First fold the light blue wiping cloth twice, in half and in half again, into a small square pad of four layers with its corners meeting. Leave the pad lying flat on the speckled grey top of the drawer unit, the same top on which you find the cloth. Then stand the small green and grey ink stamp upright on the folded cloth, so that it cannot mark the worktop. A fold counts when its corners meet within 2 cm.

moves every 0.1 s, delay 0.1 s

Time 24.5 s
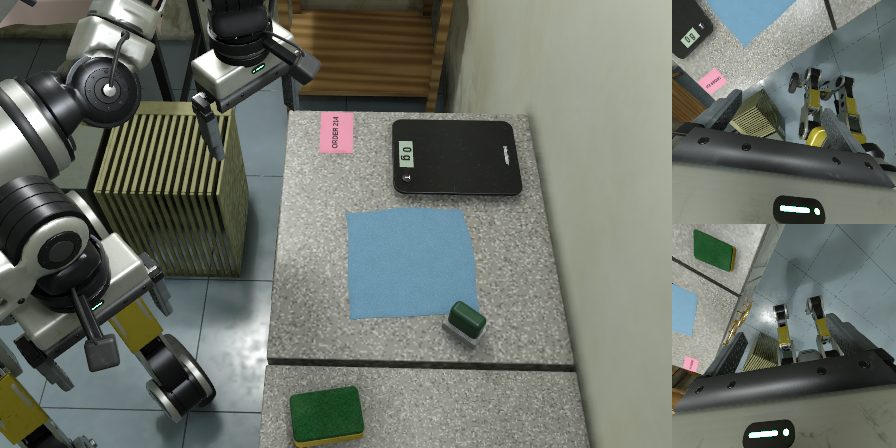C555 R438655323500600500428500430110e386616276 L470650394500600500428500431110e446603462

hold
L501500500
L504500501499501500500
L510501502497501500500
L517502503495502500500
L524503504494503500500e510519507
L530506505493503500500e514525507
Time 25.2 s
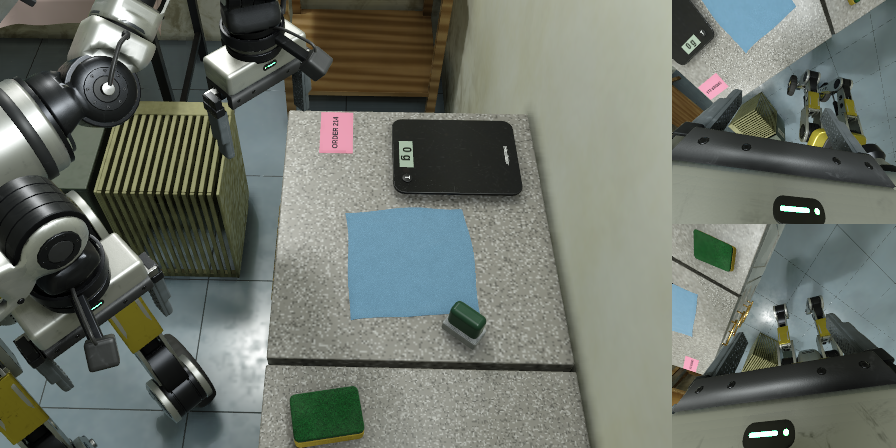C555 R438655323500600500428500430110e386616276 L474650395500600496427497432110e447607463

L535510506493504500500e517528505
L538516507494506500500e519531503
L540522507495507501500e522533500
L542528506497508501500e525534496
L542533504499510500500e527535491
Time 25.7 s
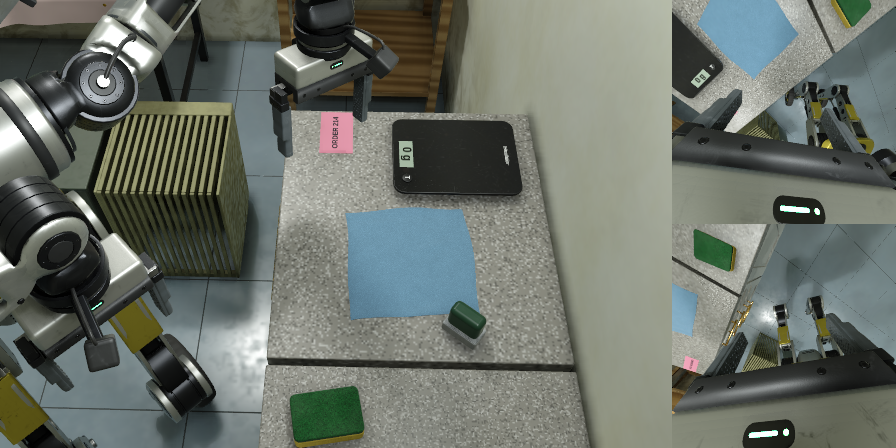C555 R438655323500600500428500430110e386616276 L493657398497599483421488440110e457623465

L540538500501512500500e527533487
L537541497504513500500e528528482
L534541494506514500500e529524478
L531539492508515499500
L528535492510516498500
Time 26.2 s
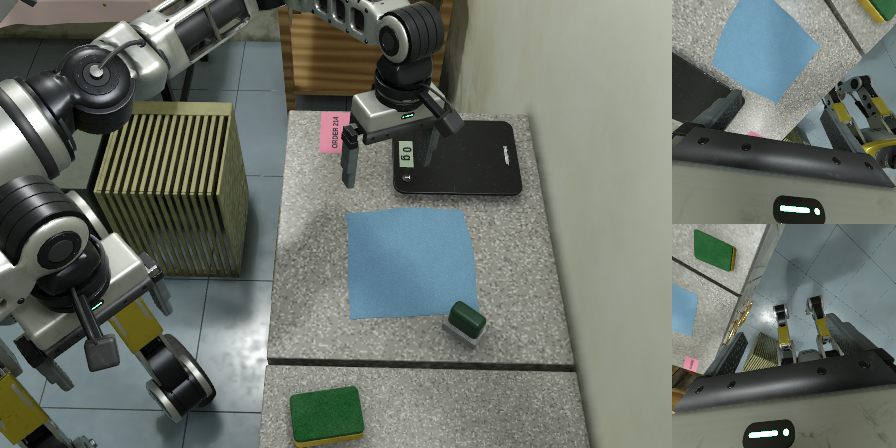C555 R438655323500600500428500430110e386616276 L514678397492599488409488459110e472639457

Re500501500 L525530492511516498500e522512472
L522524492511515498500e519506474
L522517493512515497500e518502474
L518513494511512497500e515499477
L515508497509509497500
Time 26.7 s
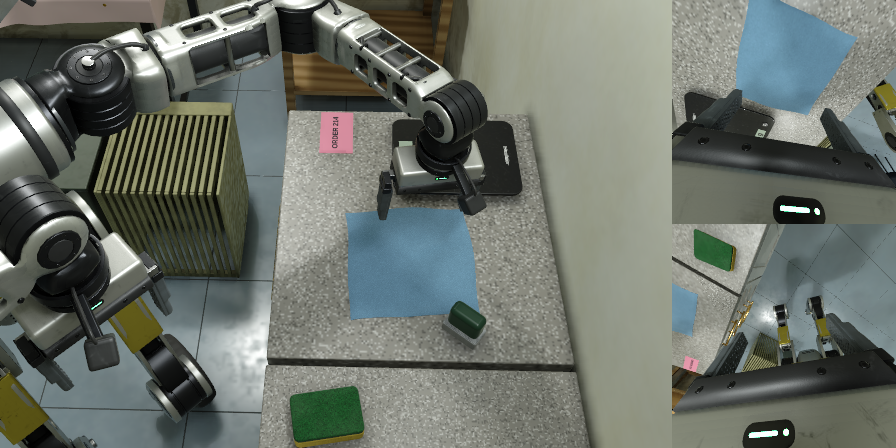C555 R438655323500600500428500430110e386617276 L527692393494599509401496485110e484645442

L511504498507507498500
L506503498505505499500
L503502499502502499500
hold
hold
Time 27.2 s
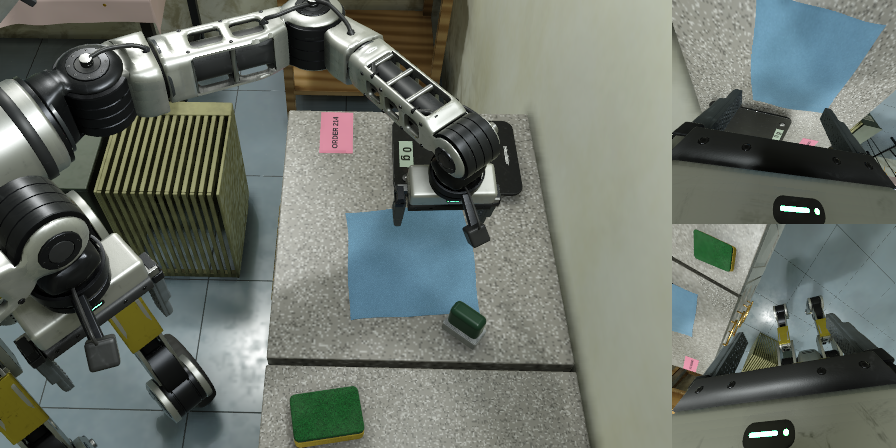C555 R438655323500600500428500430110e386616276 L533695391499598521400500497110e487646436

hold
L518517498500500500460
L535535496500500500460
L533543496500500500460
L522540498500500499460
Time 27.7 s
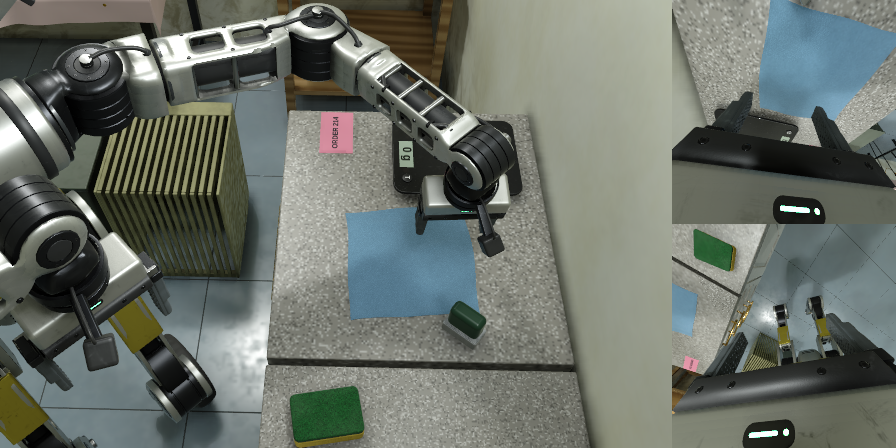C555 R438655323500600500428500430110e386616276 L540702391499598521400500496070e489648430

L511526499500500499460
L504512499500500499490
hold
hold
hold
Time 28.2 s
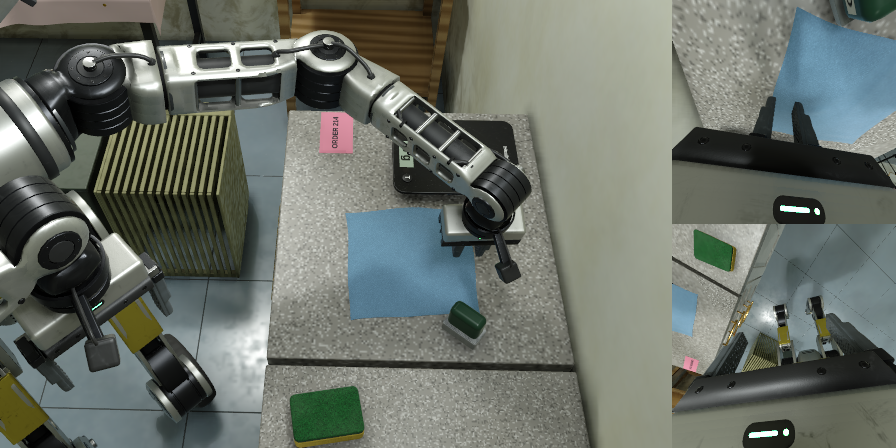C555 R438655323500600500428500430110e386616276 L546714390499598521400500496024e491652424

hold
L501501500
L501504501
L501505501e501499498
L501505500e501497498
L502505500e501501497
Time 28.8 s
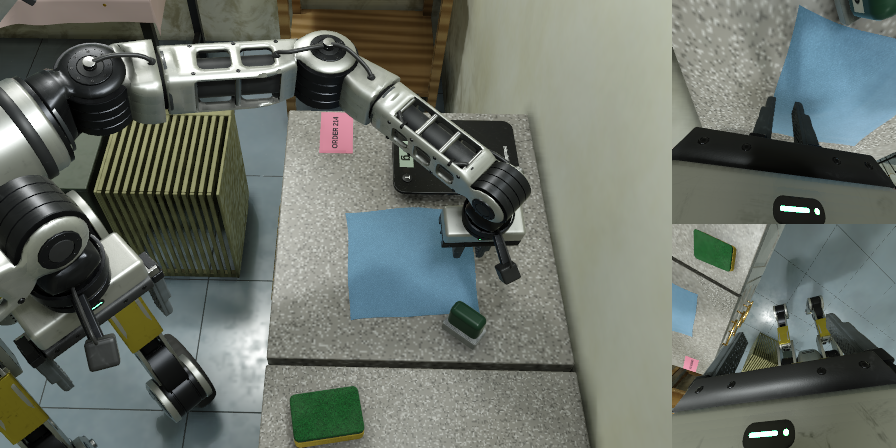C555 R438655323500600500428500430110e386616276 L546716390499598521400500496024e491652424

L502505501e500502499
L501505501
L501505500
L501505500
L501505500
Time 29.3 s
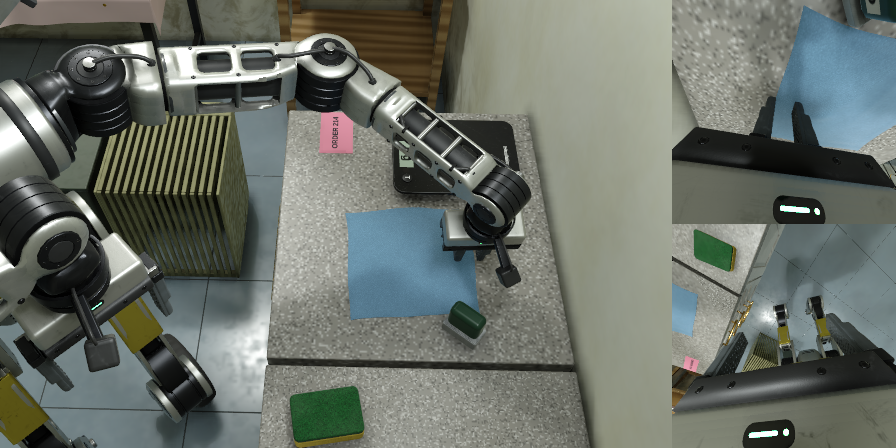C555 R438655323500600500428500430110e386617276 L547719391500598521400500496024e491652423

L501506500
L501506500
L500505500
L500505500
L500506501
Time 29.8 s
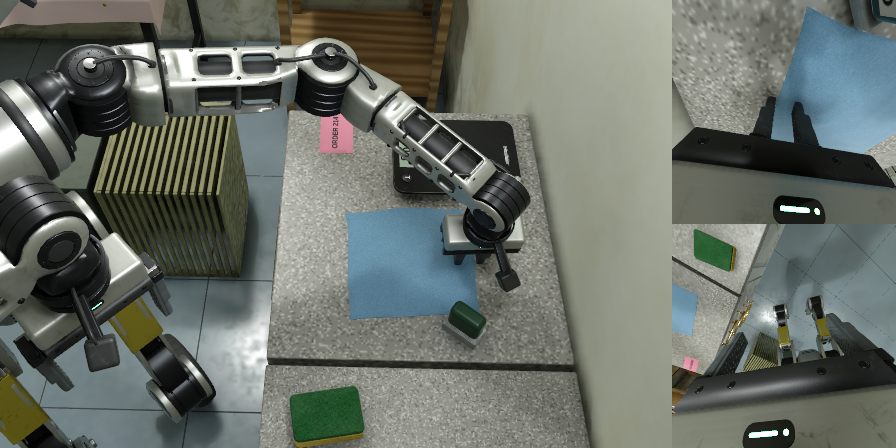C555 R438655323500600500428500430110e386617276 L548721391500598521400500496024e491653422

L500500500
hold
hold
hold
hold
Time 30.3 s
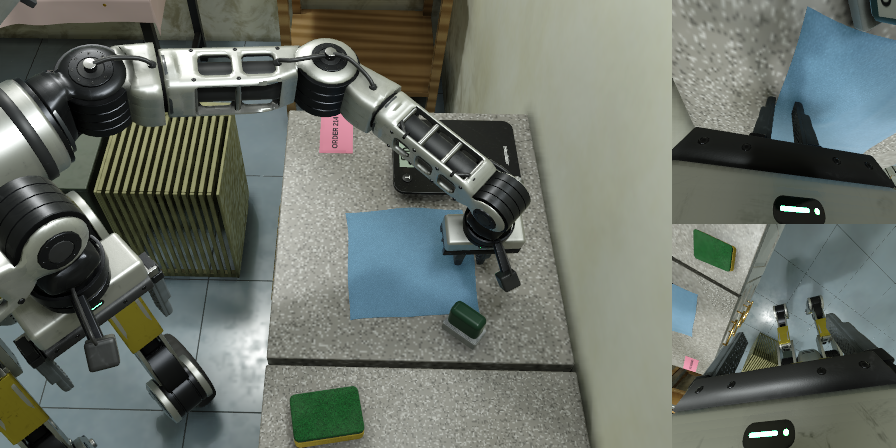C555 R438655323500600500428500430110e386617276 L548721390500598521400500496024e491654422

hold
L500502501
L500503501500500500493
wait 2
L500503501500500500493
hold
L500503500500500500497
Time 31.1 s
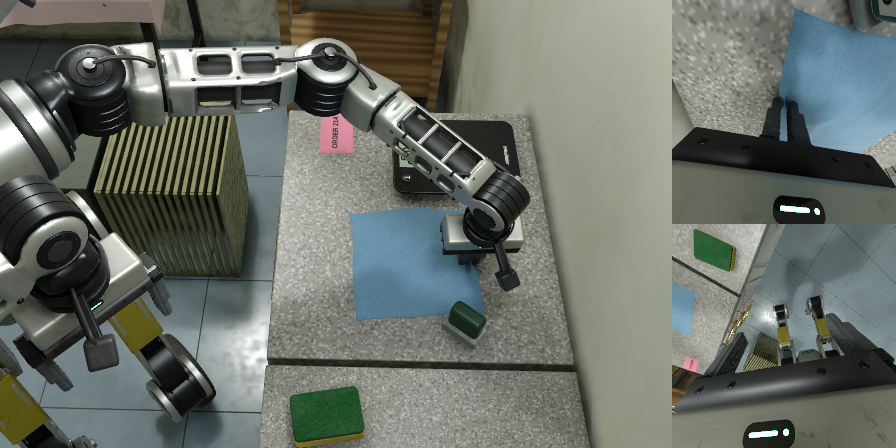C555 R438655323500600500428500430110e386617276 L548721391499598520400500496010e491654422

hold
L500503500501500500497
hold
hold
hold
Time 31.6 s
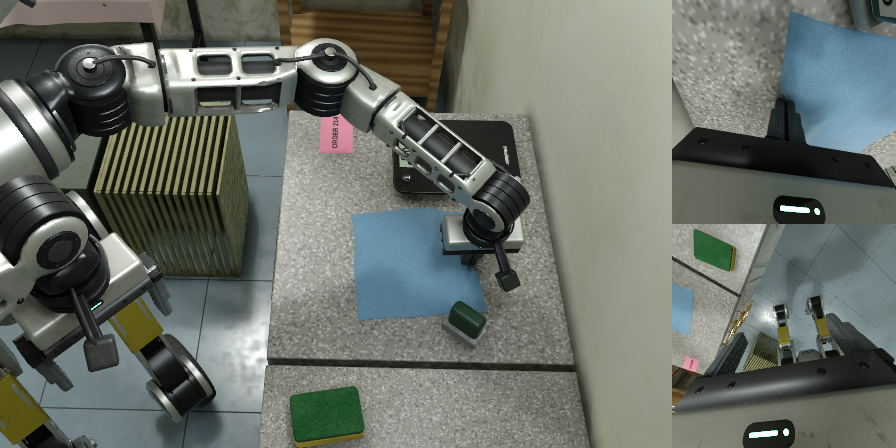C555 R438655323500600500428500430110e386617276 L548721391500598521400500496002e491654421

hold
L499499501500500493504
L498495501500500486500
L495494500501500483500
L493495499501500484500
L493497499500500484500
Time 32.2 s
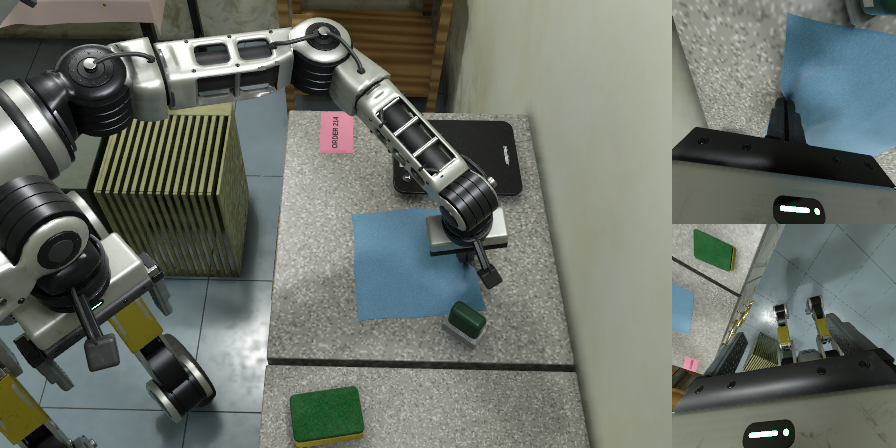C555 R438655323500600500428500430110e386617276 L546719391519596522402521496002e489652430

L492498500500500483500
L491498500501500483500
L492498500501500483500
L492499500501500484500
L491499500501500484500
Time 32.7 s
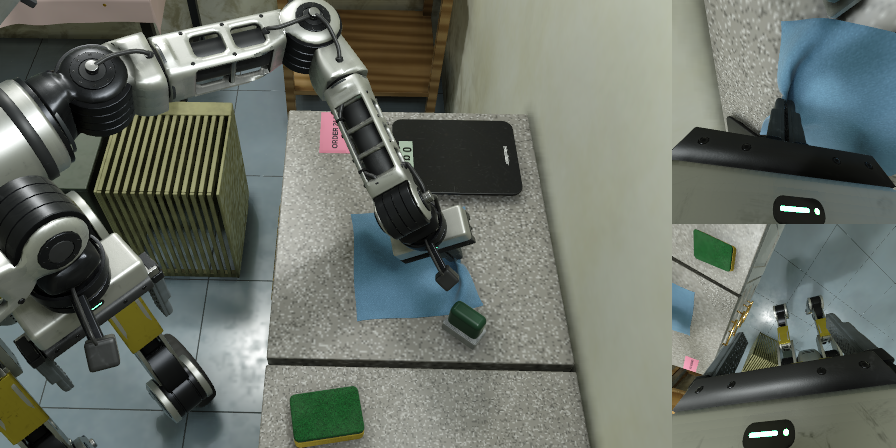C555 R438655323500600500428500430110e386617276 L542718391549584523414551497002e485650440

L491499499501500483500
L491498499501499483500
L487497499501500485500
L481495499500500488500
L474493499500500493500
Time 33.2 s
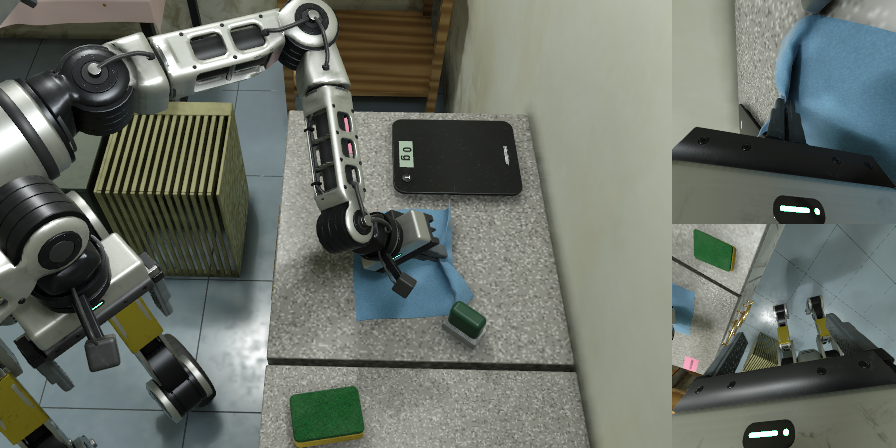C555 R438655323500600500428500430110e386617276 L535717390571566524432574497002e483652442

L469493499
L466495499
L466497499
L466499498
L468500498
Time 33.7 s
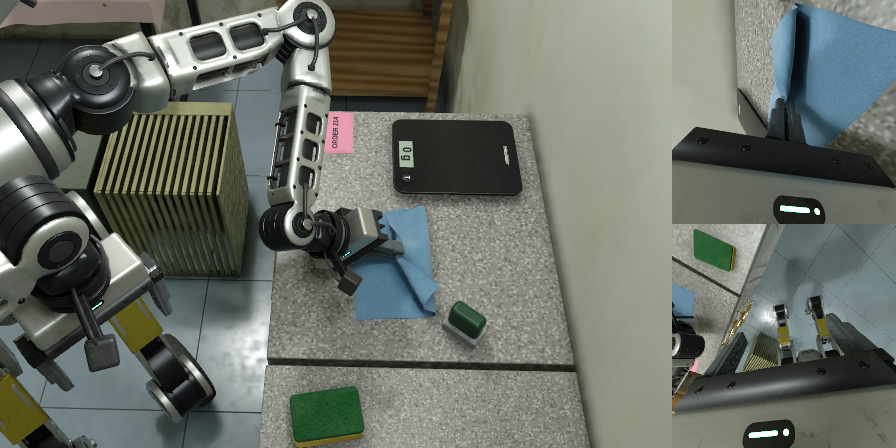C555 R438655323500600500428500430110e386617276 L518714390574563523436576497002e482652444

L480500499
hold
L500501500
hold
hold
L496504498500500505500
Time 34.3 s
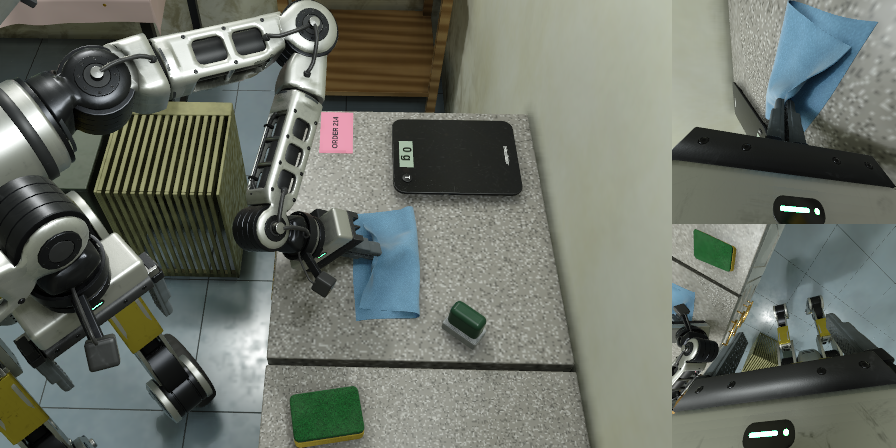C555 R438655323500600500428500430110e386617276 L511714389574563524435576497002e483653443

L491507497500500511500
L490507497499500513500
L491507497499500512514
L494505498
L498501498500500502500
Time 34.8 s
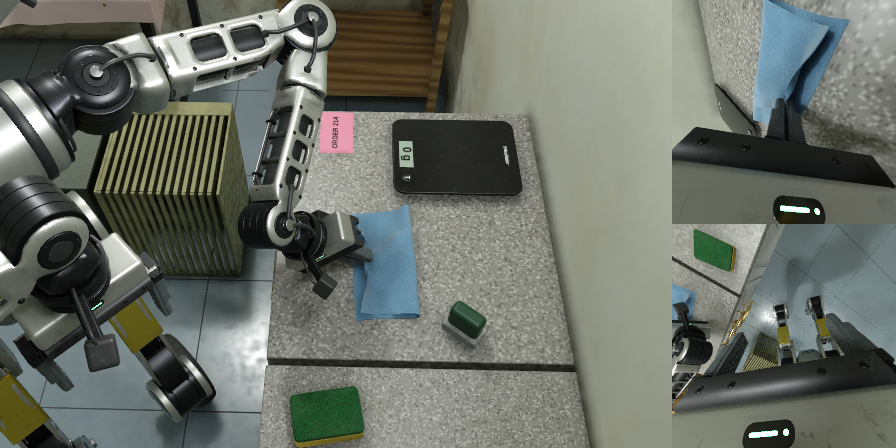C555 R438655323500600500428500430110e386617276 L507717388562575523423564497005e483653443

L499500500
hold
hold
hold
L487485497499498501511
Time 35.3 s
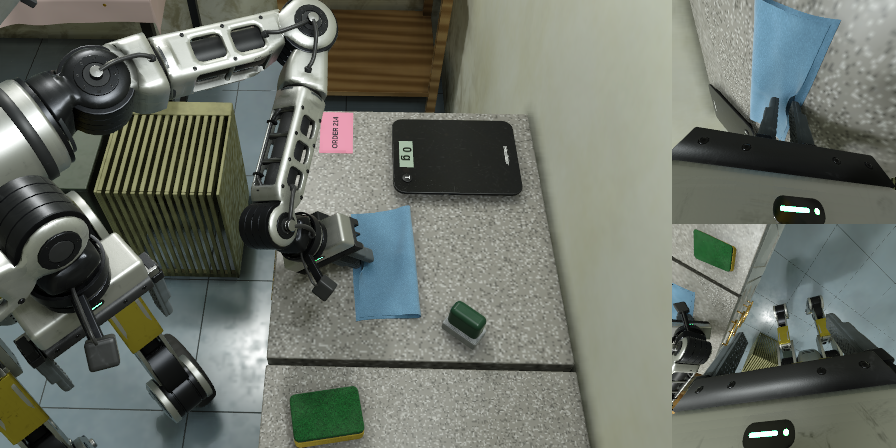C555 R438655323500600500428500430110e386617276 L506717388560576523422563497016e483653443

L476472495497494502514
L484477501493486503500
L499490509491480504503
L507497513489477505500
L507497513489476506503
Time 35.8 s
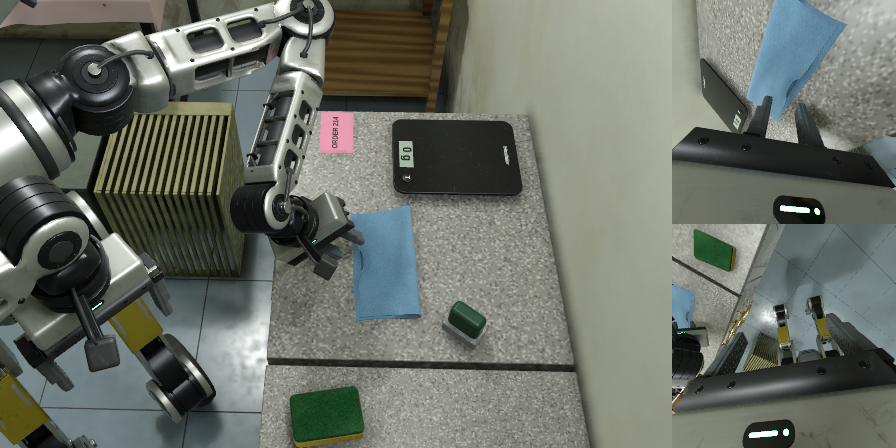C555 R438655323500600500428500430110e386617276 L501709389550582527422557472033e482650444

L507496513489476506500
L508497513488476506500
L508498513488477505500
L507499513489477505500
L507500513489477506500
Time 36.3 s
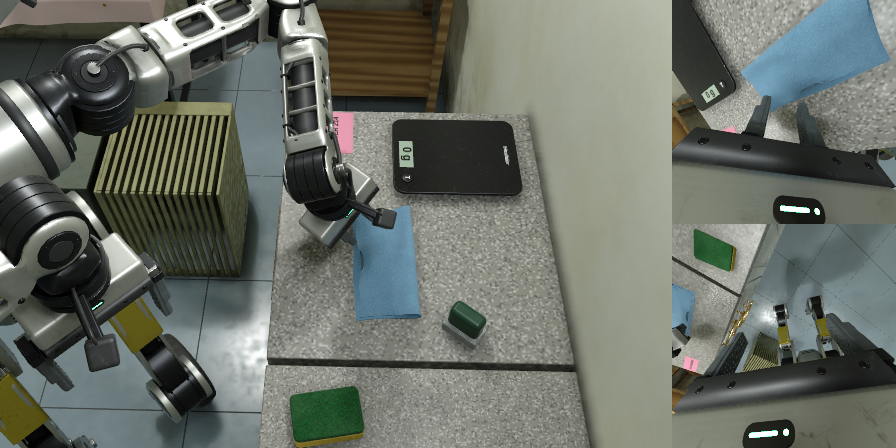C555 R438655323500600500428500430110e386617276 L505707396528593525440538429036e477645452

L508501513489477506503
L507502513489476505500
L507502513489476505500
L507502513488477506500e488497512
L507503513489478505500e489499511
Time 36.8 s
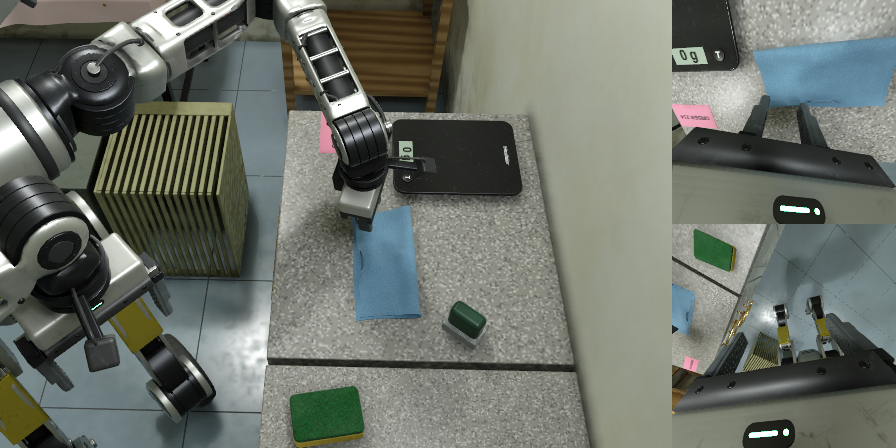C555 R438655323500600500428500430110e386617276 L509708403508599513476515404039e471641458

L507507512490480504500
L506511509492483504500
L503510506495490503500
L501506502
hold
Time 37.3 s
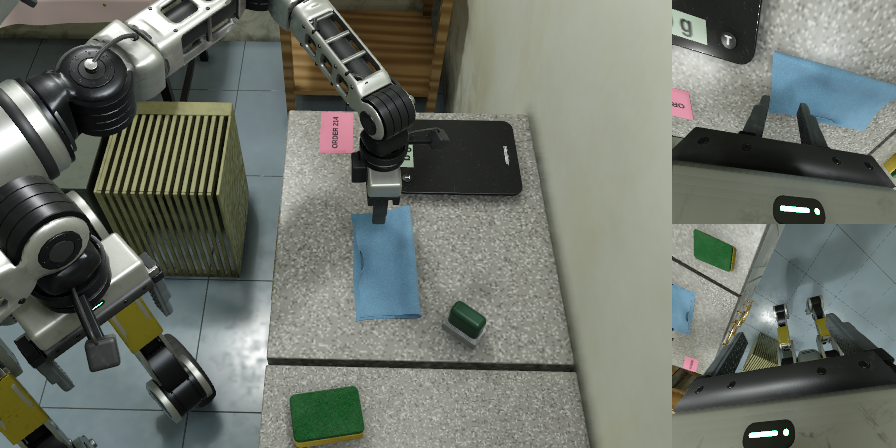C555 R438655323500600500428500430110e386617276 L512712408499600499505499400039e467641462

hold
hold
L501509501
L502517501500501500500
L503519501
L502516501
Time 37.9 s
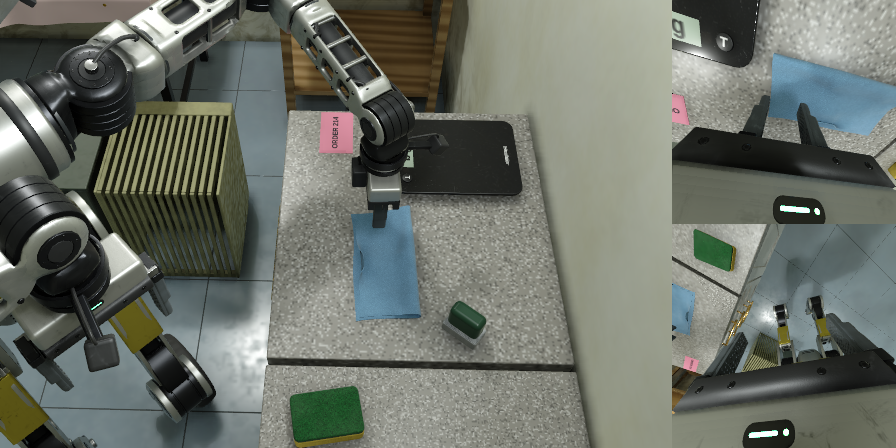C555 R438655323500600500428500430110e386617276 L512716408499600500503500400039e467641461

L500512501
L500509500
L501505500
L500503500500501500497
L500503500500501500493
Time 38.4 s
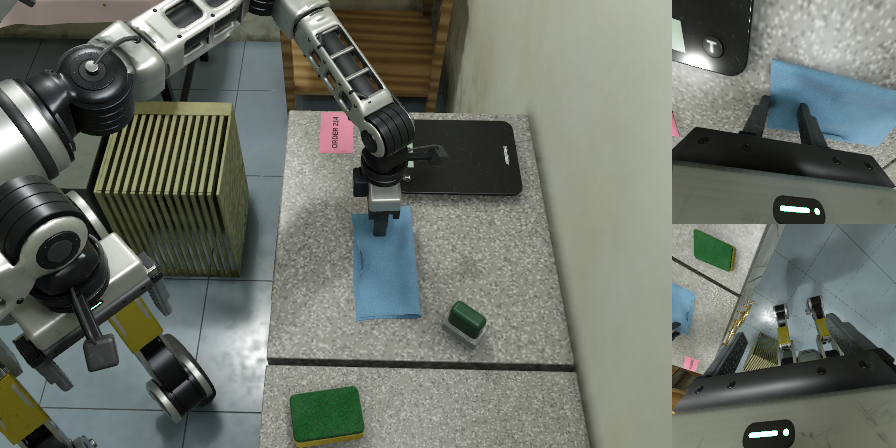C555 R438655323500600500428500430110e386617276 L512722409499600500503500400039e469641460

L500503500500500500500
L500503501500500500493
hold
L500503501500500501493
hold
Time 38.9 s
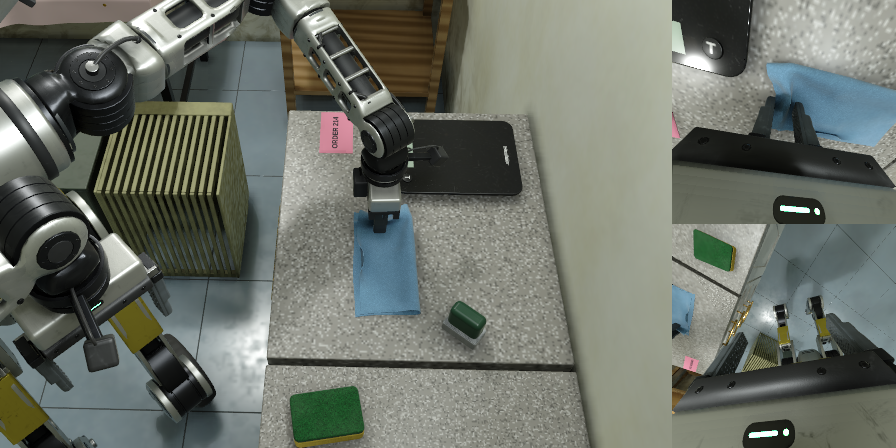C555 R438655323500600500428500430110e386617276 L513722409500600500503500400026e469641460

L500503500500500500493
hold
L499503500500500500496
hold
L499503501500500501497
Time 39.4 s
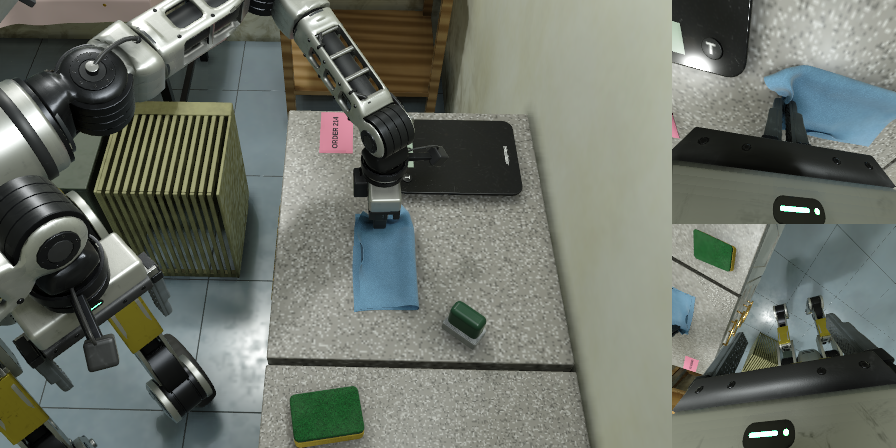C555 R438655323500600500428500430110e386617276 L513722408500600499503499400007e469641460

hold
hold
hold
L499503501501500501497
hold
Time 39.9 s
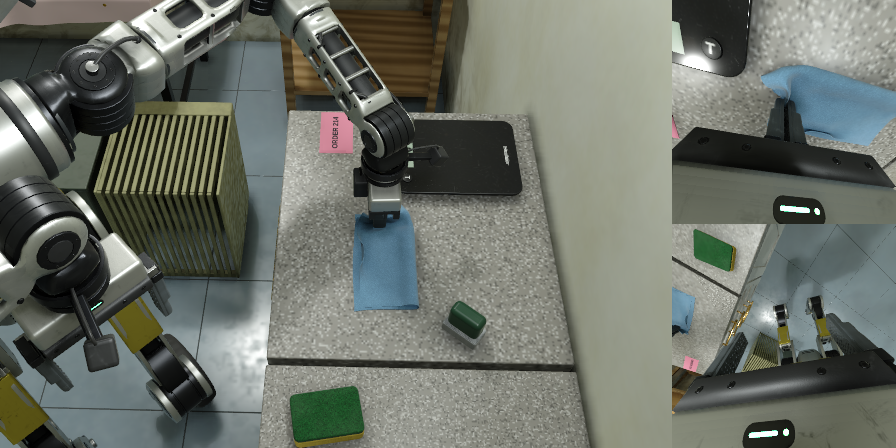C555 R438655323500600500428500430110e386617276 L513721408500600499503499400003e469641460

hold
L500491497508500501504
L500479492515500501500
L501478487518500500500
L500484485518500500500
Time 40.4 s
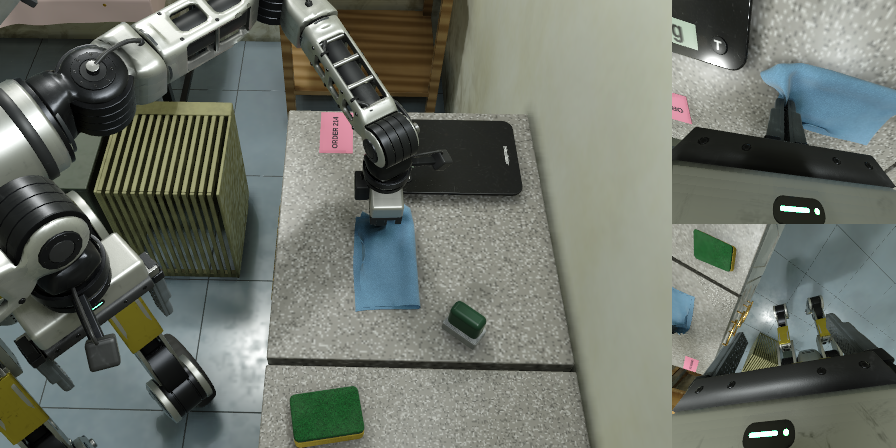C555 R438655323500600500428500430110e386617276 L513716406499599514503514401003e472643457

L501489484518500501500
L501490483518500501500
L500493482518500501500
L501496481518500500500
L501499480517500500500e518508457
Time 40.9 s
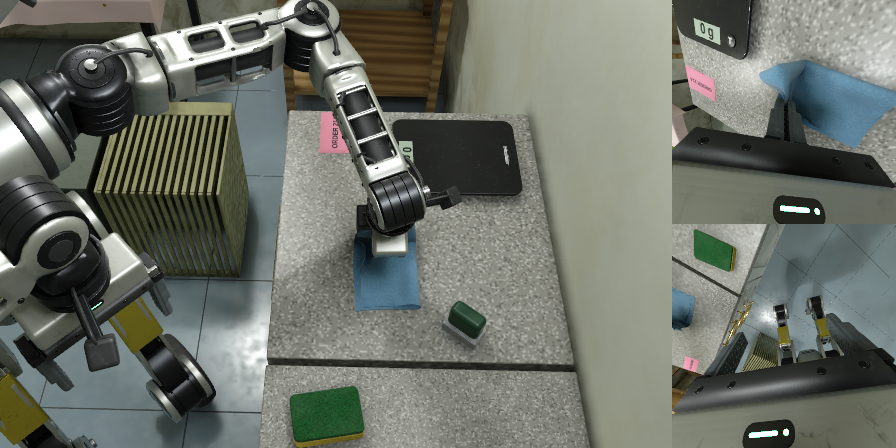C555 R438655323500600500428500430110e386617276 L513710397498589546502546411003e485649439

L500501477515501501500e516504454
L501505472509501500500e512499459
L501509470503500500500e508498465
L500506481e504497480
L500502493
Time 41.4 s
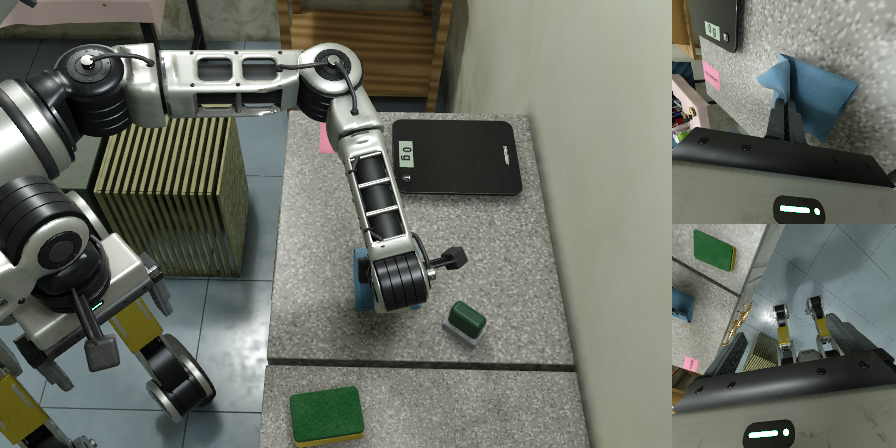C555 R438655323500600500428500430110e386617276 L513713383498579562502562421003e492651417

hold
hold
L500504494496500500500e501497498
L500508488492500500500e501495498
L499509485491500499500e500498500
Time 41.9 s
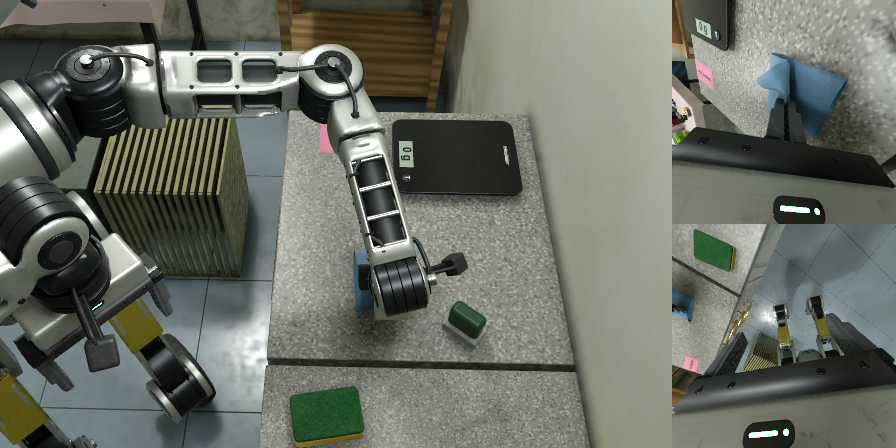C555 R438655323500600500428500431110e386617276 L513714381498581558502558419003e493650415

L499509486491500499523e500501500
L500506491494500500500
hold
hold
L500498499499500500500
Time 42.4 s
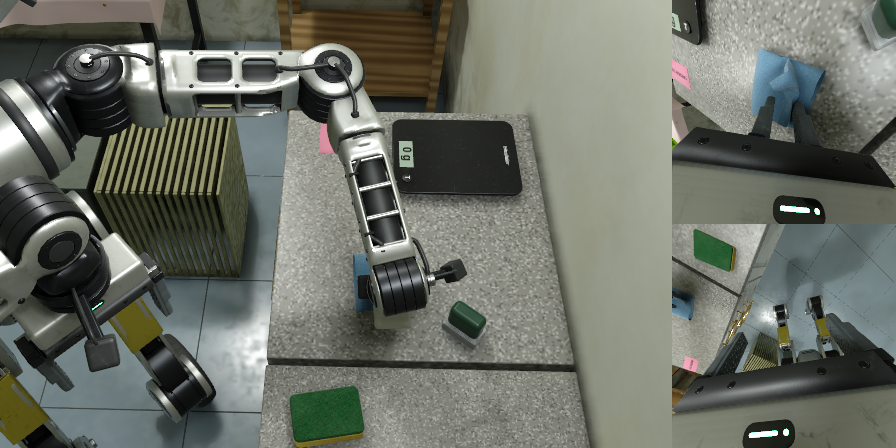C555 R438655323500600500428500430110e386617276 L513717376498587549502549413026e493650415

L500489495493500500500
L500480492486500499500
L500479496483500499500
L500483502483500500496
L500489508483500500500
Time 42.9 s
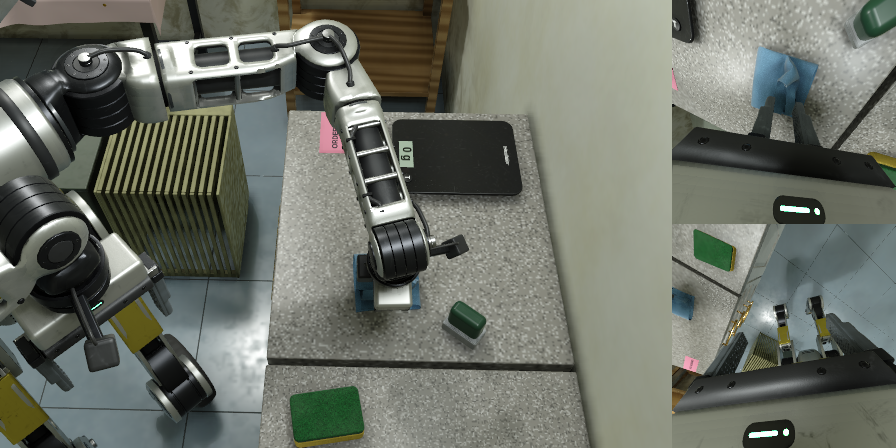C555 R438655323500600500428500430110e386617276 L513709374499595531503531405026e491647423

L500494513483500499493
L499501519483500499500
L499507522484500500494
L500506515491500500500
L500502505497500500500
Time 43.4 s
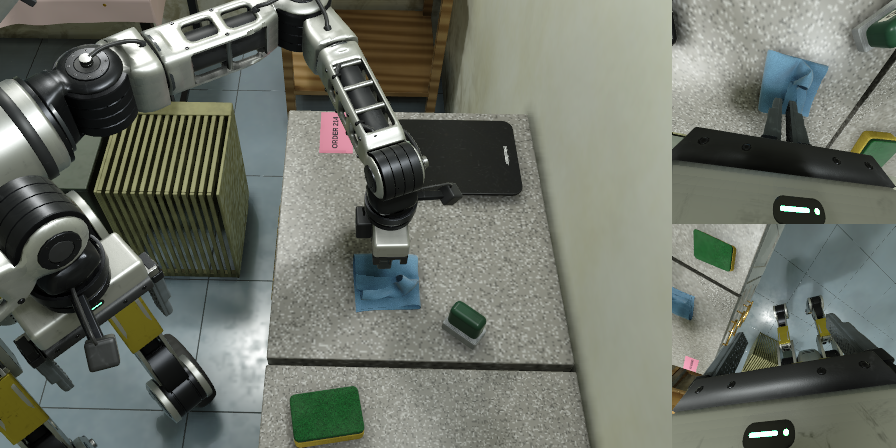C555 R438655323500600500428500430110e386617276 L513709383500600501503501400008e482645445

hold
hold
L501509503499500500497
L503518506497500500500
L503522507496499500500
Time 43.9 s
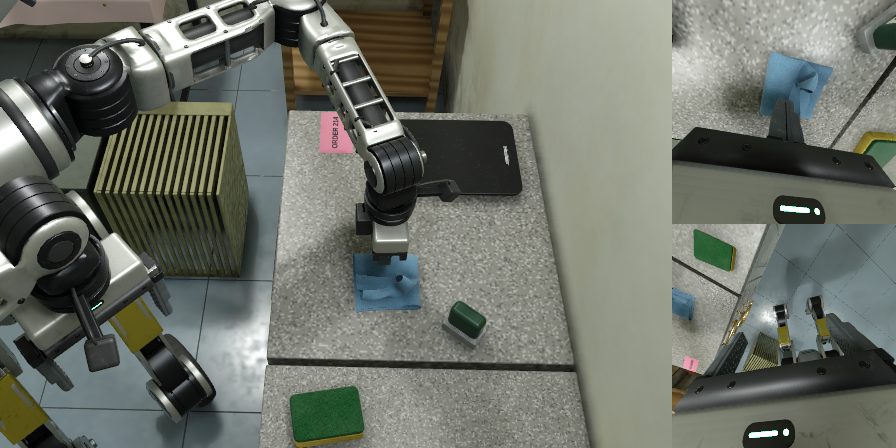C555 R438655323500600500428500430110e386617276 L513712384500600498502498400000e480645447

L503521506496500500500
L502518504
L501514501499500500518
L500507496
L500502492500500500528
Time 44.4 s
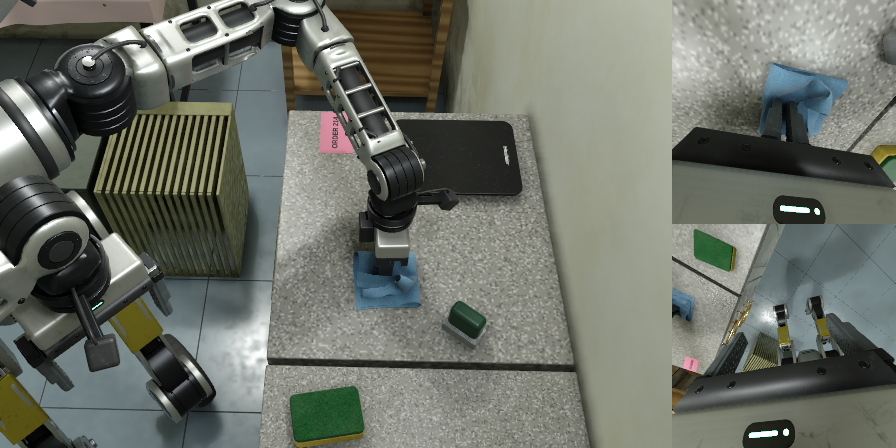C555 R438655323500600500428500430110e386617276 L514721385500600493503493400018e479646449

L500501490
L500501489500500500518
L501500489
L501501490500500500518
L500501489
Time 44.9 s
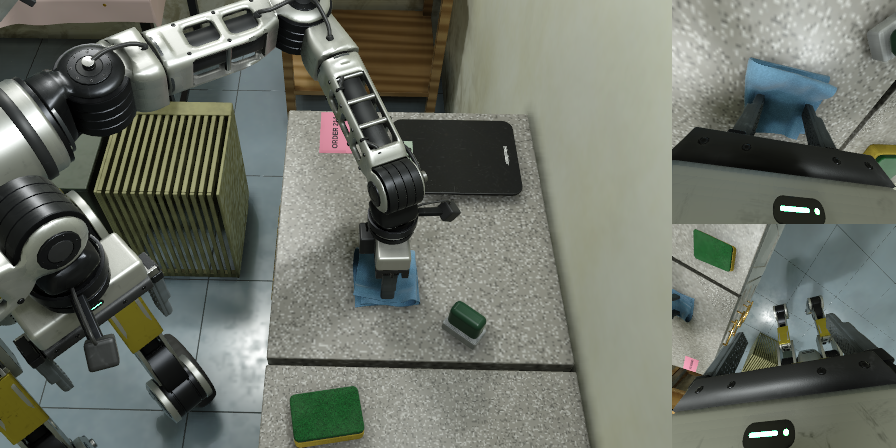C555 R438655323500600500428500430110e386617276 L515721380500600494503494400068e482647446

L500498490
L500482493503500500500
L500468497505500500500
L500476499504500500500
L500492500
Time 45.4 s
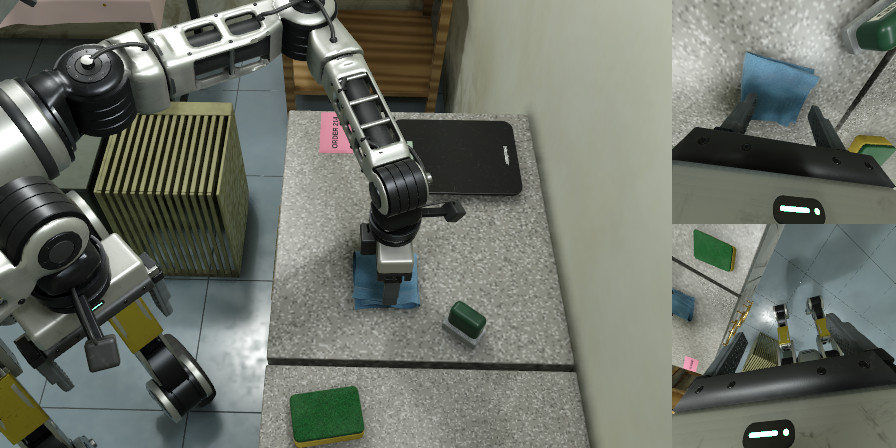C555 R438655323500600500428500430110e386617276 L515712377500600499502499400072e484647442

hold
hold
L500500506500520500496
L500500512500540500493
L500500515500547500500
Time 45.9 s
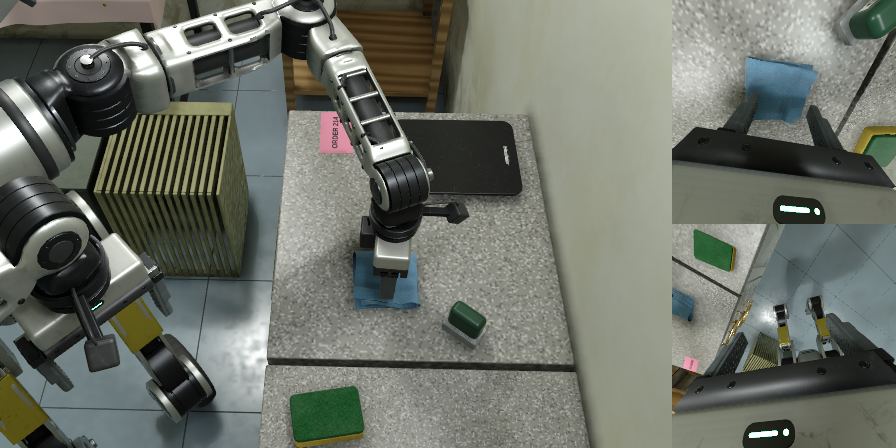C555 R438655323500600500428500430110e386617276 L515711379500600500482500402065e484646442

L499500515500548500496
L499501514500549500500
L500500514500548500496
L500500514500548500500
L499502514500546500500
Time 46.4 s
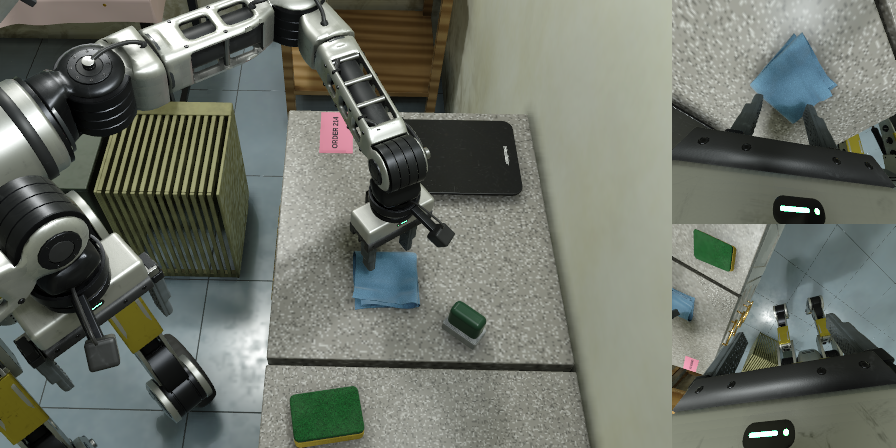C555 R438655323500600500428500430110e386617276 L514711387500600500411500454057e480645448

L500512511500535500500
L500522506500522500500
L500524503500511500500
L500519501
L500510500500500500497
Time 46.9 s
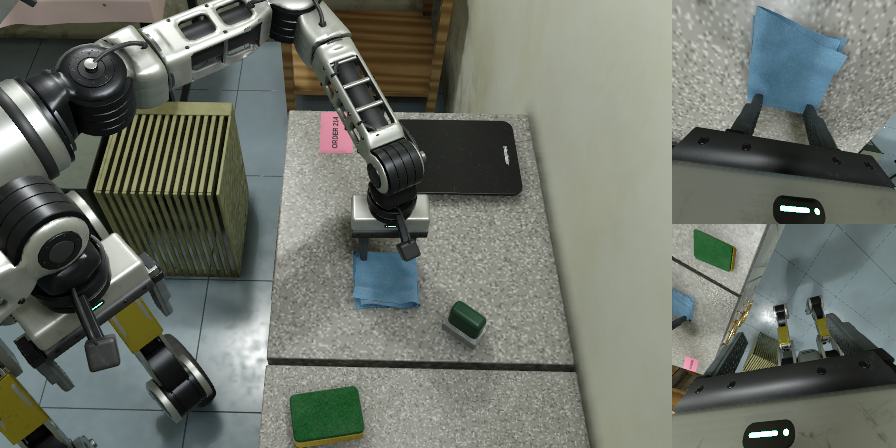C555 R438655323500600500428500430110e386617276 L514720391500600500400500499057e478646450

L499502499500499500496
L500492493
L501484486500500500503
Re500501500 L500486477e510499486
L500493471
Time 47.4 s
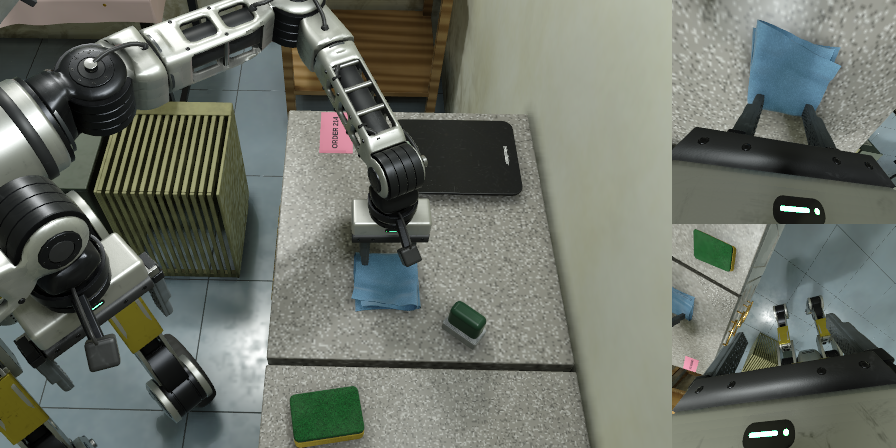C555 R438655323500600500428500430110e386617276 L514717386500600500400500499056e479646449

L501502469
L501510472
L501513481
L500514490
L500509497
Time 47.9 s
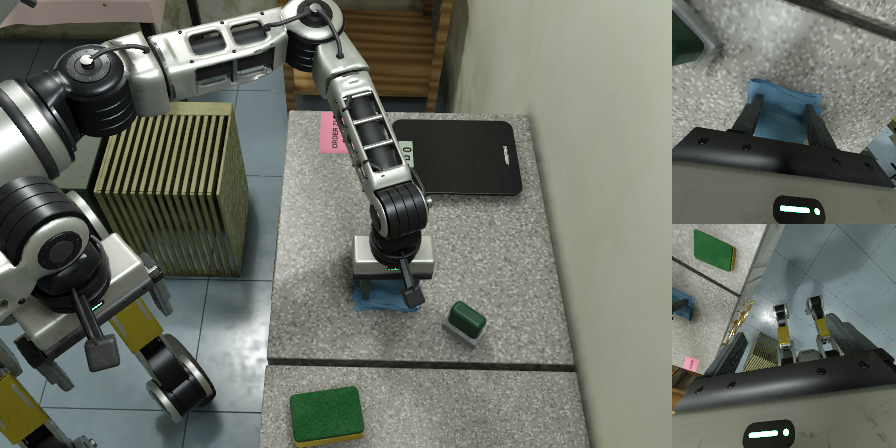C555 R438655323500600500428500430110e386617276 L515720373499600500400499499056e486648437

hold
L500503500
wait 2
L502478499500498500500
L506453498500495500500
L515447494500488500500
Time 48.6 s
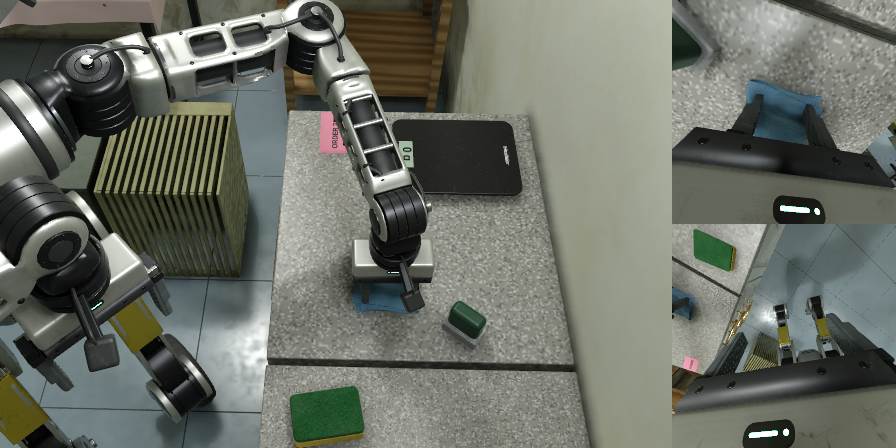C555 R438655323500600500428500430110e386617276 L515718372499600500400499498056e486648437

L523456490501480500500
L529470486501475501500
Re500500500 L531483485500473500500e510493473
L530494486500473500500e509495473
L530500486500473500500e508498471
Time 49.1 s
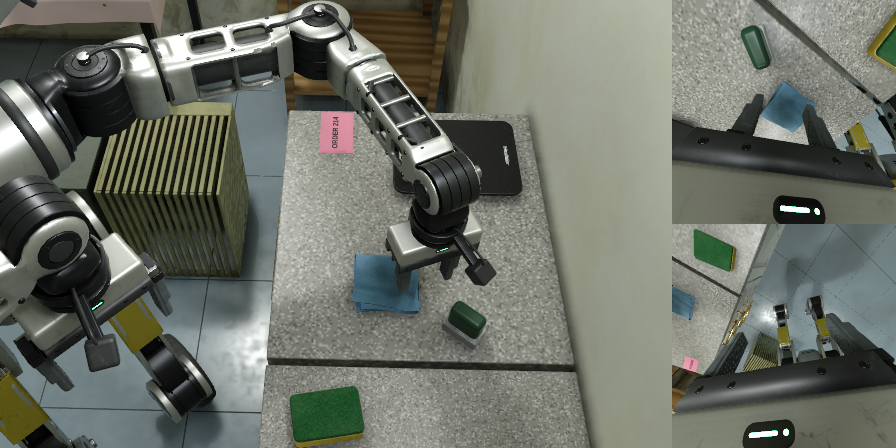C555 R438655323500600500428500430110e386617276 L527697366499600500408499461056e490643428

L530505486500472499500
L528507487500474499500
L519506491500484499500
L509503496
L503501499
